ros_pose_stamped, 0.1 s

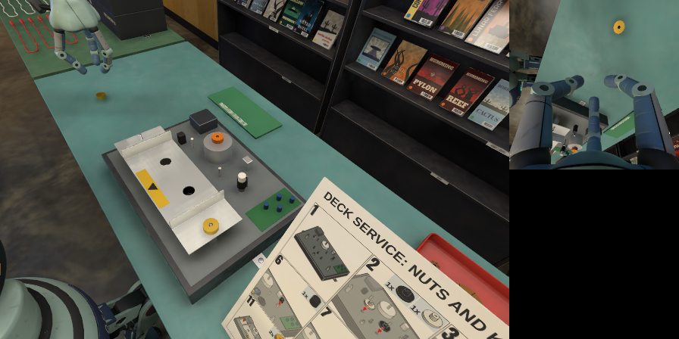R 301 416 951, -1 0 -100, 100 -2 -1, 36, tips 0 -26 147, 23 13 146, -22 13 147. Base. Camera 138 -286 1295, 49 45 -75, 72 -69 6
pose: {position: {x: 0.3009, y: 0.4158, z: 0.9509}, orientation: {x: -0.713, y: -0.701, z: 0.004, w: 0.001}}
gripper: {position: 0.0360}
thumb: {thumb_x: 0.0000, thumb_y: -0.0262, thumb_z: 0.1465}
index: {index_x: 0.0225, index_y: 0.0129, index_z: 0.1463}
middle: {middle_x: -0.0224, middle_y: 0.0128, middle_z: 0.1465}
base: {forward: 0.0000, left: 0.0000, turn_left: 0.000}

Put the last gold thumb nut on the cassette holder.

pose: {position: {x: 0.3032, y: 0.4508, z: 0.9473}, orientation: {x: -0.658, y: -0.753, z: -0.001, w: 0.000}}
gripper: {position: 0.0363}
thumb: {thumb_x: 0.0000, thumb_y: -0.0259, thumb_z: 0.1464}
index: {index_x: 0.0223, index_y: 0.0128, index_z: 0.1463}
middle: {middle_x: -0.0218, middle_y: 0.0122, middle_z: 0.1460}
base: {forward: -0.0001, left: 0.0000, turn_left: 0.000}
